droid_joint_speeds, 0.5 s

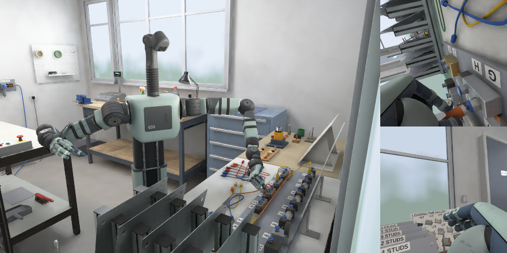R joints 144 123 59 120 35 -11 -52, 446 -390 322, 56 72 -41, 81 -37 45, 81, tips 13 -10 103, 18 89 104, 3 90 105, -11 90 102. L joints 100 66 34 99 -24 6 -150, 569 326 80, 78 21 -60, -35 93 -13, 2, tips 15 -28 104, 13 -47 105, 6 -38 53, -8 -36 46. Torso joints 791. Base. Camera 1384 -379 632, -89 39 -25, 40 91 -1

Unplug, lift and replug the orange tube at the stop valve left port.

[-0.01, 0.01, 0.02, 0.01, 0.01, -0.01, 0.00, 0.00, 0.000, 0.000, 0.000, 0.000, 0.000, 0.000, 0.000, 0.000, 0.000, 0.000, 0.000, 0.000, 0.08, 0.04, -0.01, 0.06, 0.06, 0.01, -0.01, 0.96, -0.013, 0.060, 0.028, -0.011, -0.052, 0.028, 0.000, 0.000, 0.000, 0.000, 0.000, 0.000, 0.000, 0.000, 0.000, 0.000]
